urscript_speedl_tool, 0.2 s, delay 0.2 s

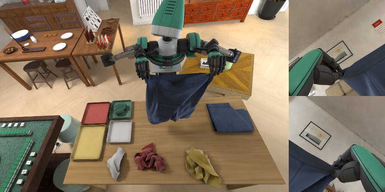R -34 545 553, 11 58 -81, 8 -82 -57, 0, tips 15 38 125, 22 50 125, 2 48 126, -12 47 122, -27 49 109. L 314 545 552, -13 57 -81, 8 82 56, 0, tips 16 -41 125, 20 -53 126, 4 -49 126, -13 -47 121, -28 -49 109. Base. Camera 1108, -7 79 61, 100 9 0

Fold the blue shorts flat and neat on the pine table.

speedl(in_tool([-0.001, 0.000, 0.002, 0.00, 0.00, 0.00]), a=5) # right
rq_move(255) # right
set_thumb([0.000, 0.000, 0.000]) # right
set_index([0.000, 0.000, 0.000]) # right
set_middle([0.000, 0.000, 0.000]) # right
set_ring([0.000, 0.000, 0.000]) # right
set_little([0.000, 0.000, 0.000]) # right
speedl(in_tool([0.000, -0.001, 0.002, 0.00, 0.00, 0.00]), a=5) # left
rq_move(255) # left
set_thumb([0.000, 0.000, 0.000]) # left
set_index([0.000, 0.000, 0.000]) # left
set_middle([0.000, 0.000, 0.000]) # left
set_ring([0.000, 0.000, 0.000]) # left
set_little([0.000, 0.000, 0.000]) # left
set_base([-0.028, 0.014, 0.00])
